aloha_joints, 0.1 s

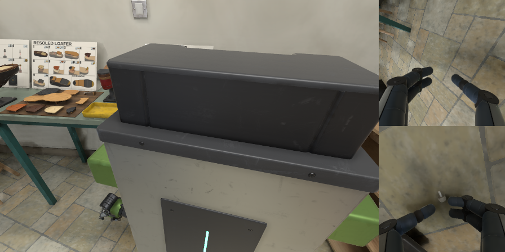R joints -9 8 55 -38 -32 -123, 520 -188 28, 1 0 -100, -93 36 -1, 21, tips 0 -20 130, 12 18 131, -12 19 130. L joints 80 -15 111 10 -95 20, 153 583 212, 3 62 -79, 23 -77 -60, 36, tips 0 27 145, 12 -25 146, -12 -26 146. Torso joints 64. Base. Camera -297 1 1265, 81 19 -56, 24 -97 2
[1.398, -0.264, 1.931, 0.179, -1.655, 0.349, 0.28, 0.000, 0.027, 0.145, 0.012, -0.025, 0.146, -0.012, -0.026, 0.146, -0.157, 0.134, 0.968, -0.656, -0.559, -2.150, 0.17, 0.000, -0.020, 0.130, 0.012, 0.018, 0.131, -0.012, 0.019, 0.130, 0.064, 0.000, 0.000, 0.000]

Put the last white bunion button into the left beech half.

[1.398, -0.264, 1.940, 0.179, -1.664, 0.351, 0.28, 0.000, 0.027, 0.145, 0.012, -0.026, 0.146, -0.012, -0.026, 0.146, -0.160, 0.146, 0.933, -0.684, -0.541, -2.116, 0.17, 0.000, -0.020, 0.130, 0.012, 0.019, 0.131, -0.012, 0.019, 0.130, 0.061, 0.000, 0.000, 0.000]
